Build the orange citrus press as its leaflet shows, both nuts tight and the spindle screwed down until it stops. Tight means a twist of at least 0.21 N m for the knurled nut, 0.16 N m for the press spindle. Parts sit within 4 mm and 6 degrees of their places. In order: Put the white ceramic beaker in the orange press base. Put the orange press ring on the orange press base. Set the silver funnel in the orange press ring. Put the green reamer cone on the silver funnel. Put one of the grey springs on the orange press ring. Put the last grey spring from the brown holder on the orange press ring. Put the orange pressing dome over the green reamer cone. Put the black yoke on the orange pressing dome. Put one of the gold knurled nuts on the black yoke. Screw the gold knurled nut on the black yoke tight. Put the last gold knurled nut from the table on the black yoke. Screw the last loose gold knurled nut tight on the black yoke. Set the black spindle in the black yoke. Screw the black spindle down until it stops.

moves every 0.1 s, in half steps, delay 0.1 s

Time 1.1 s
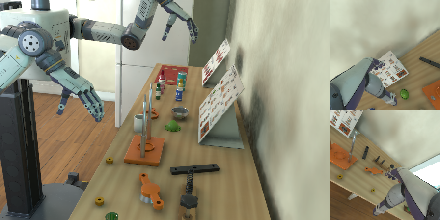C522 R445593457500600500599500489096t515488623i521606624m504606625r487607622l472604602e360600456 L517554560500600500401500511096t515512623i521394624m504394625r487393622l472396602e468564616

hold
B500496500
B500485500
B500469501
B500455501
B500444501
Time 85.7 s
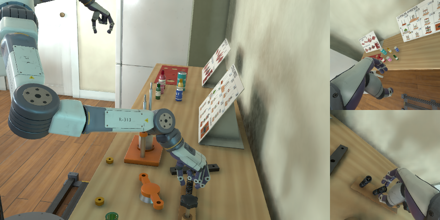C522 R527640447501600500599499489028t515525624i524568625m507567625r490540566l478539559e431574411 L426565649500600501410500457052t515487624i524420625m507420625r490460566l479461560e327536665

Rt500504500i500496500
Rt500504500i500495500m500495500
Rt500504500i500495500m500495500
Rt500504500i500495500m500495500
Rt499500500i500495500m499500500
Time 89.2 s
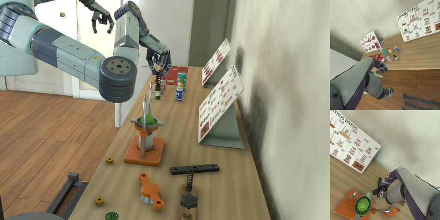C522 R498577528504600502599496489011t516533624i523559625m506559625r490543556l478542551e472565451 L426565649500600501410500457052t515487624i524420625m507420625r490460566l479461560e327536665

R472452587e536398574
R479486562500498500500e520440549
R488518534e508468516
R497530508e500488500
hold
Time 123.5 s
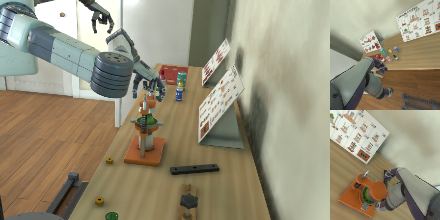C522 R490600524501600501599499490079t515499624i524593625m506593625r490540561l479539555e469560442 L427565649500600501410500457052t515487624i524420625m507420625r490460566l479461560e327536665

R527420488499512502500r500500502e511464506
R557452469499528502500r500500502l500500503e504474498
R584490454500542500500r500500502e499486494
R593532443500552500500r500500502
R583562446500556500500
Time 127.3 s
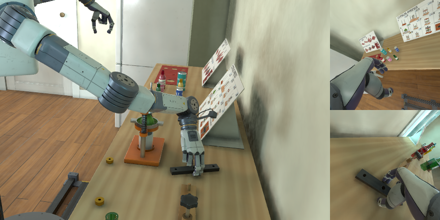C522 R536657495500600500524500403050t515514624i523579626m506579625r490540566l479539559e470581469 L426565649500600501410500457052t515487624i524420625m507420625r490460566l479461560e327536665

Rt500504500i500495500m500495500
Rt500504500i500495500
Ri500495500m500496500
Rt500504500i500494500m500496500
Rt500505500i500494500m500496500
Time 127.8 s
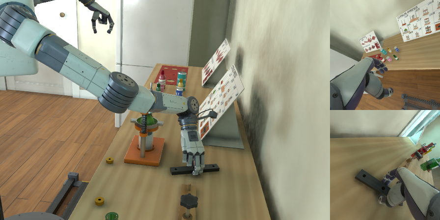C522 R536657495500600500524500403036t515521625i524572626m506572625r490540566l479539559e470581469 L426565649500600501410500457052t515487624i524420625m507420625r490460566l479461560e327536665

Ri500494500m500496500
Rt500505500i500496500m500498500
Rt500505500i500499500m500501500
Rt500501500i500497500m500499500
Rt501513497i499491498m500493498r500500499l500500499
Rt502525491i498485495m500487495r500500497l500500497
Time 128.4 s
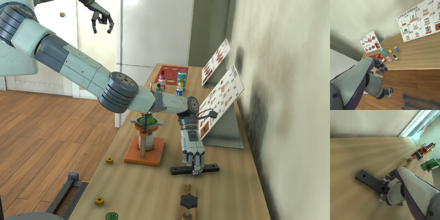C522 R536657495500600500524500403028t515525625i524568626m506569625r490540566l479539559e470581469 L426565649500600501410500457052t515487624i524420625m507420625r490460566l479461560e327536665

Rt504534486i497480493m499484493l501500497
Rm499485494r500500497
Rm499484494r500500497l501501498
R500492500l500500498
R500472500r500500497l500500498
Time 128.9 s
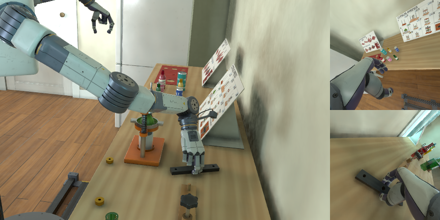C522 R536657495500600500524500403024t515527624i523566626m506566625r490540561l479540556e470581469 L426565649500600501410500457052t515487624i524420625m507420625r490460566l479461560e327536665

R493442505500492500500r500500497l500500498e507472465
R479410517500480500500e507458442
R461388528500466500500t503532487i498480493r500501498l500501498
R449382536500458500500
R444382540500452500500
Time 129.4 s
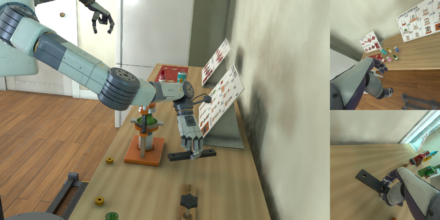C522 R531641498500600499538500407024t515527624i523566626m506566625r490540558l479540553e471575460 L427565649500600500410500457052t515487624i524420625m507420625r490460566l479461560e327536665

R442384541500450500500r499501499l500501499
R441384540500450500500e499450453
R438384540500450500500
R436386539502450501500r500501499l500501499
R439388536500450503500
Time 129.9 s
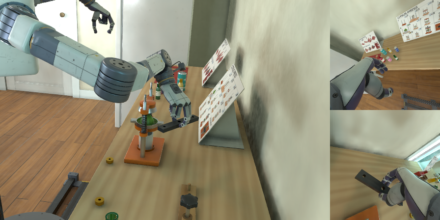C522 R517615507501600499571499429024t515527624i524566626m506566625r490541557l478541552e471564448 L427565649500600500410500457052t515487624i524420625m507420625r490460566l479461560e327536665

R444390532499450502500
R447390535500450500500e502452484
R446390536500450500500
R435390541502448501500
R427418545500450500500e507452498
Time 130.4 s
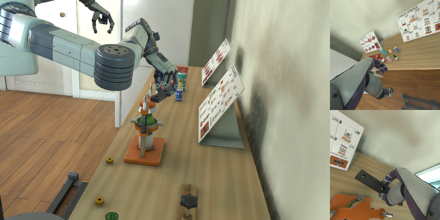C522 R504590515500600499593499463024t515527624i524566626m506566625r490542556l478542551e471554443 L427565649500600501410500457052t515487624i524420625m507420625r490460566l479461560e327536665

R424460552500456500500e510470510
R440504544500468500500e509488512
R463532527500482503500
R487536507
R497518500
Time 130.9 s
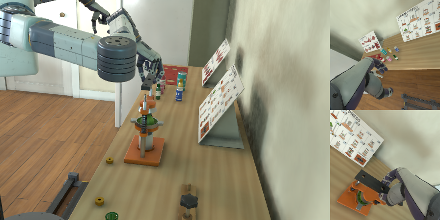C522 R490586523500600499599500489024t515527624i524566626m506566625r490542556l478542551e472550444 L426566649500600500410500457052t515487624i524420625m507420625r490460566l479461560e327536665

R500504500
hold
hold
hold
hold
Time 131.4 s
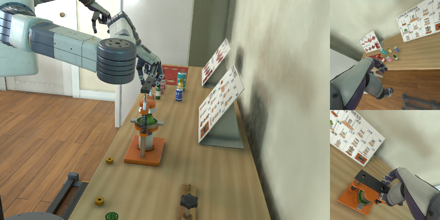C522 R490588523500600499599500489024t515527624i524566626m506566625r490542556l478542551e472551444 L427565649500600501410500457052t515487624i524420625m507420625r490460566l479461560e327536665

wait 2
R499498502503500500500
R499500502
R500504500503502500500
R498506499
R498508499
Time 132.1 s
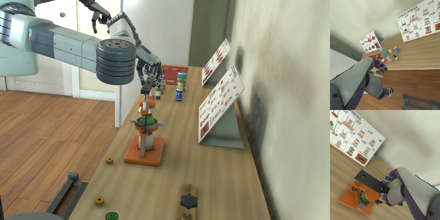C522 R491589524500600501599500489024t515527624i524566626m506566625r490542556l478542551e472551443 L427565649500600501410500457052t515487624i524420625m507420625r490460566l479461560e327536665

R499508502
R500508500
R500510500
R498510499
R497510500
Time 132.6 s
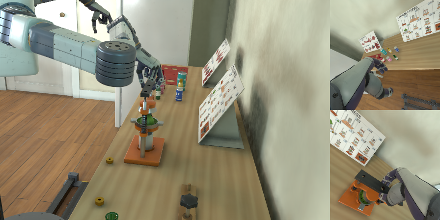C522 R491591524500600501599500488024t515527624i524566626m506566625r490542556l478542551e471553443 L427565649500600501410500457052t515487624i524420625m507420625r490460566l479461560e327536665

R499508502
R500508500
R500508500
R498510499
R498510499
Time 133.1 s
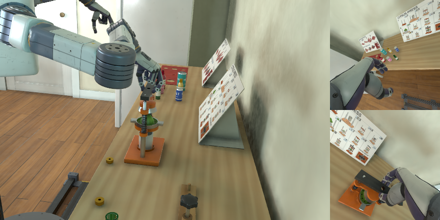C522 R491594524500600501599500488024t515527624i524566626m506566625r490542556l478542551e471554443 L427565649500600501410500457052t515487624i524420625m507420625r490460566l479461560e327536665

R498510499
R500508500
R499506502
R499502502
hold
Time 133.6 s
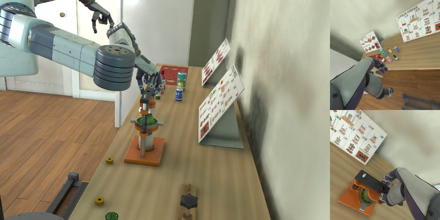C522 R490597523500600501599500488024t515527624i524566626m506566625r490542556l478542551e471555443 L427565649500600501410500457052t515487624i524420625m507420625r490460566l479461560e327536665

hold
R500502500t502518495i499490497m500492497
Rt501500500i500499500m500499500
R500500500t500498500i500502500m500502500
R499496502t500496500i500504500m500504500
R500480503t500490500i500510500m500510500r500499502l500499501
R501462498t500488500i500513500m500513500r500497503l501498505
R497446478500498500500t500492500i500508500m500508500r500499506l500498503
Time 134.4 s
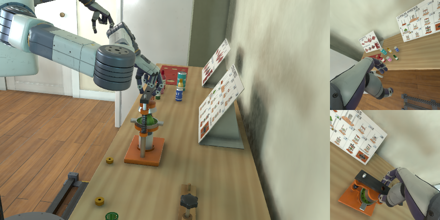C522 R490596524500600501599500488034t515522624i524571626m506571625r490542556l478542551e471555443 L427565649500600501410500457052t515487624i524420625m507420625r490460566l479461560e327536665

R490444451500496500500t500497500r500499504l501498505
R483460415500492500500t500501500m500499500r500500503l500499504
R477484390500492500500r500500502l501499504
R478506392499492502500r500500502
R486518410500492500500r500500502l501500502
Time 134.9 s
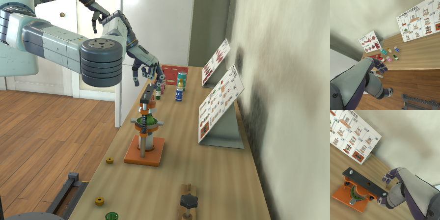C522 R488586510500600501600500492049t515515624i524579626m506579625r490540563l478539558e462549428 L427565649500600500410500457052t515487624i524420625m507420625r490460566l479461560e327536665

R503540418500492500500r500500502l500500501
R513560411500492500500r500500502
R507576404499492502500
R490582399500492500500
R470584403500492500500
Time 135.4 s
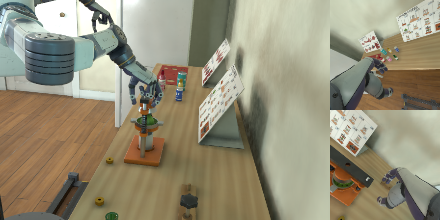C522 R488597489500600500600500499049t515515624i524579626m506579625r490540566l479539559e440542408 L427565649500600500410500457052t515487624i524420625m507420625r490460566l479461560e327536665

R454582406500492500500
R443582414500492500500e413452475
R437584418500492500500
R438586424501492498500
R440586420500492500500
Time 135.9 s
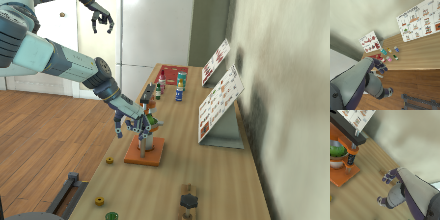C522 R478616467500600500600500506049t515515624i524579626m506579625r490540566l479539559e418531400 L426565649500600500410500457052t515487624i524420625m507420625r490460566l479461560e327536665

R442584422500492500500
R442582422500490500500
R445582427500492500500
R451580433500492500500
R467572454
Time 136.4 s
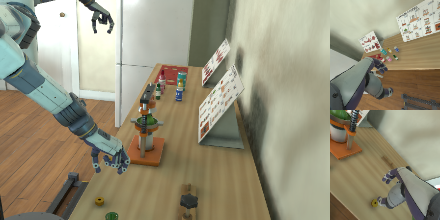C522 R465636449500600500599500513049t515515624i524579626m506579625r490540566l479539559e409527398 L426565649500600500410500457052t515487624i524420625m507420625r490460566l479461560e327536665

R483556476
R497532495
hold
R500502500
hold
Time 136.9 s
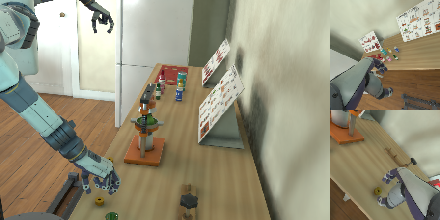C522 R461647443500600501599500515049t515515624i524579626m506579625r490540566l479539559e410533397 L427565649500600501410500457052t515487624i524420625m507420625r490460566l479461560e327536665

hold
hold
hold
R498518499
R497538498e535522504
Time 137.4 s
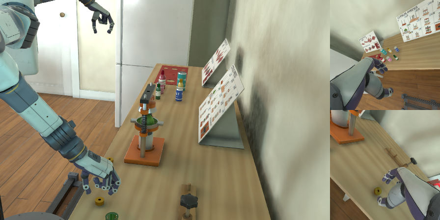C522 R460648443500600500599500515049t515515624i524579626m506579625r490540566l479539559e410533397 L427565649500600501410500457052t515487624i524420625m507420625r490460566l479461560e327536665

R497550498e552526508
R498544499e557520512
R499528502
R499512502
R499502502498500499500
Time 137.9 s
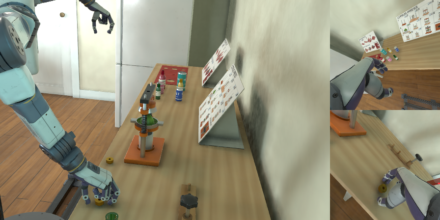C522 R460656442500600500599500515049t515515624i524579626m506579625r490540566l479539559e419537399 L427565649500600501410500457052t515487624i524420625m507420625r490460566l479461560e327536665

hold
hold
hold
Rt500505500i500494500m500495500
hold
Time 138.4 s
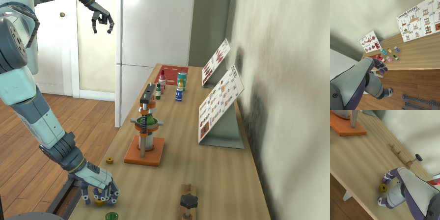C522 R460657442500600500599500515048t515515624i524579626m506578625r490540566l479539559e420538399 L427565649500600501410500457052t515487624i524420625m507420625r490460566l479461560e327536665

Rt500505500i500494500m500495500
Rt500504500i500493500m500495500
Rt500504500i500493500m500495500
Rt500504500i500493500m500495500
Rt500505500i500493500m500495500
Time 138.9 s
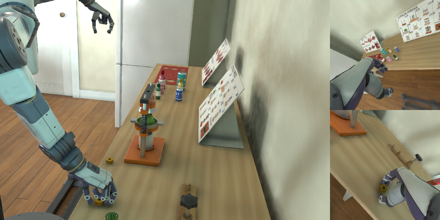C522 R460657442500600500599500515032t515522625i524568626m506570625r490540566l479539559e420538399 L427565649500600501410500457052t515487624i524420625m507420625r490460566l479461560e327536665

Rt500505500i500493500m500495500
Rt500505500i500493499m500495500
Rt500501500i499498499m500495500
Rm500495500
Rm500495500
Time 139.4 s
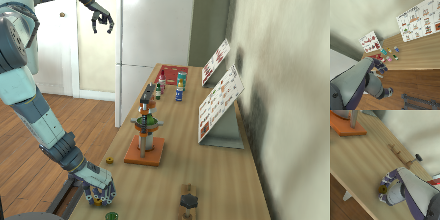C522 R460656442500600500599500515022t514525625i524563626m506563626r490540566l479539559e420538399 L426565649500600501410500457052t515487624i524420625m507420625r490460566l479461560e327536665

Rt501507498i499496499m500498499
Rt501516496i499492498m500495497r500501498l500501498
Rt502524493i499489497m500492496r500500497l501500497
Rm500491496l501501497
Ri498488496r500500497l501501497e508498503
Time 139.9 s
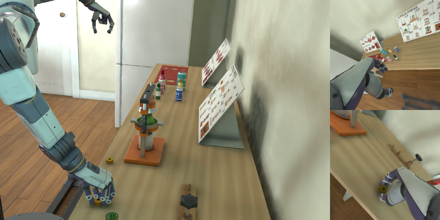C522 R460657442500600500599500515019t514528624i524562626m506561625r490540563l479539557e420538399 L426565649500600501410500457052t515487624i524420625m507420625r490460566l479461560e327536665

Rr500500497e518494506
Rt503522493m499490496l500500498e524492508
Rr500500497l500500498e524492508
R500500500t503523493i498487496l500500498e519494508
Rm499490495r500501497l500501498e518492506
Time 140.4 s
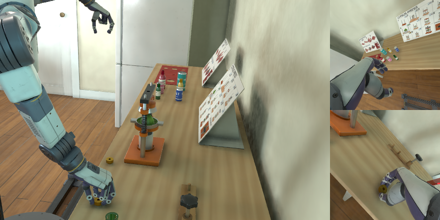C522 R460657442500600500599500515019t514528624i524562626m506561625r490540559l479540554e423536401 L427565649500600501410500457052t515487624i524420625m507420625r490460566l479461560e327536665

Rl500501498e518492506
hold
Rt503523492i497487495r499501499e515496507
Re517498508
hold
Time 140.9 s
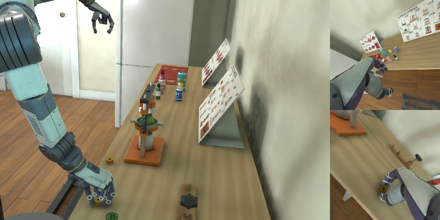C522 R460656442500600500599500515018t514528624i524562626m506560625r490541557l478541552e427535402 L426565649500600501410500457052t515487624i524420625m507420625r490460566l479461560e327536665

Rm500491496r500501499l500501499e513494505
R500492500
R498476499
R504452508500490500500e489454501
R513428525500470500500
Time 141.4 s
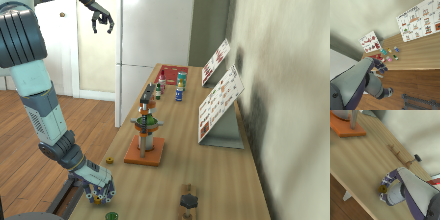C522 R460654442500600500599500515018t514528624i524562626m506560625r490542556l478542551e429533403 L427565649500600501410500457052t515487624i524420625m507420625r490460566l479461560e327536665

R520412546500446500500
R525404563500428500500
R526402571500416500500
R528402578502410501500
R530402579502410501500
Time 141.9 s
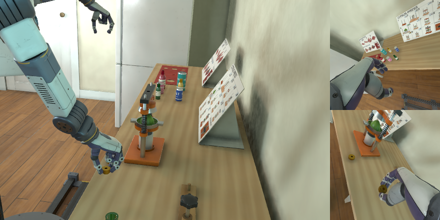C522 R464633455500600500579500561018t514528624i524562626m506560625r490542556l478542551e423516404 L426565649500600501410500457052t515487624i524420625m507420625r490460566l479461560e327536665

R531404577502410501500
R531404577500410500500
R529404576502410501500e505544487
R528406575502412501500e529564489
R528406578502410501500
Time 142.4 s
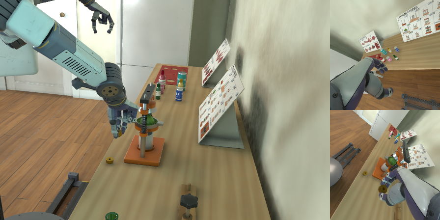C522 R470611473500600500519500598018t514528624i524562626m506560625r490542556l478542551e420515403 L426565649500600501410500457052t515487624i524420625m507420625r490460566l479461560e327536665

R527408579502410501500
R527414585502410501500
R529422586500410500500
R528432588500412500500
R530442592499410502500e649642637
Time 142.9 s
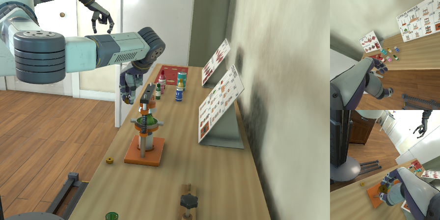C522 R476591492500600500448500586018t514528624i524562626m506560625r490542556l478542551e439542407 L426565649500600501410500457052t515487624i524420625m507420625r490460566l479461560e327536665

R533458604499408502500e647590663
R537470615499406502500e635530672
R539480622500406500500e616480670
R540486620500408500500e595446664
R539492619498410499500e575418660
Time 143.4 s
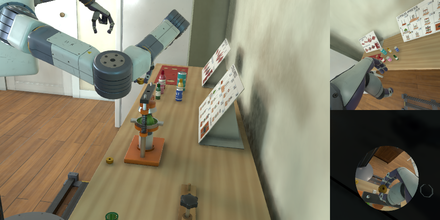C522 R484582516499600501404499527018t514528624i524562626m506560625r490542556l478542551e470560443 L427565649500600501410500457052t515487624i524420625m507420625r490460566l479461560e327536665

R540498615498414499500e556392658
R537506605500422497500e537394648
R529518583501438498500e515416621 Le498496499
R515532550501462498500e505454575
R505536519e501478534
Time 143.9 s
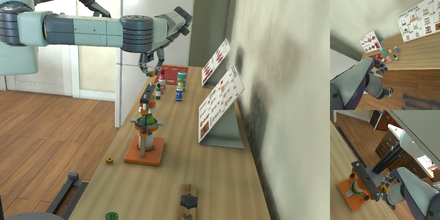C522 R492584541499600499406499467018t514528624i524562626m506560625r490542556l478542551e481539478 L426565650500600501410500457052t515487624i524420625m507420625r490460566l479461560e327535665

R502526501501496498500e499490504
hold
hold
hold
hold
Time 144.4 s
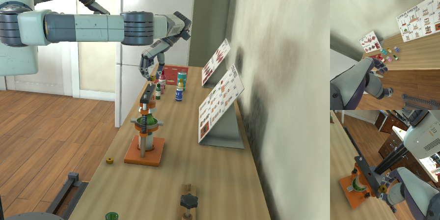C522 R493588542500600500407500463018t514528624i524562626m506560625r490542556l478542551e481536483 L427565649500600501410500457052t515487624i524420625m507420625r490460566l479461560e327535665

hold
hold
hold
R499502502497500500500
R498504503
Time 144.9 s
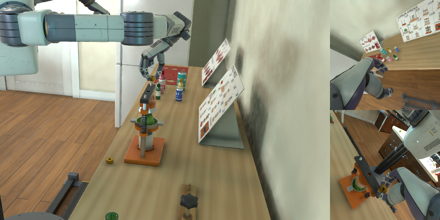C522 R493588542500600500407500463018t514528624i524562626m506560625r490542556l478542551e481536482 L427565649500600501410500457052t515487624i524420625m507420625r490460566l479461560e327535665

R496506505497500500500
R498508503497500500500
R499510502
R499512502
R499510502
